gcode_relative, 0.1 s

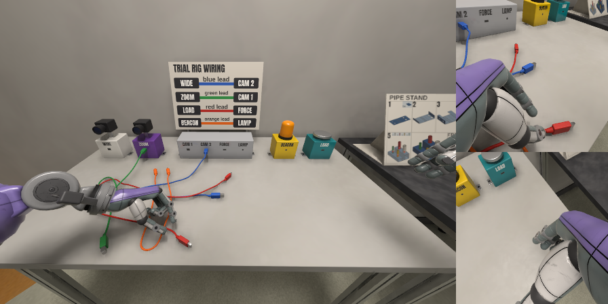R 418 -344 242, 5 66 -75, 61 -62 -50, 96, tips 15 -12 123, 21 106 124, 4 106 125, -13 107 122. L 431 154 42, -30 -57 -76, -88 48 0, 7, tips 15 -31 124, 15 -62 126, 6 -44 74, -10 -40 66. Base. Camera 203 1 391, 85 1 -52, 1 -100 0

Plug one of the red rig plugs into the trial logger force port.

T2 G91 G1 X-1.4 Y-2.2 Z-0.6 A0.0 B0.0 C0.0 S6.8
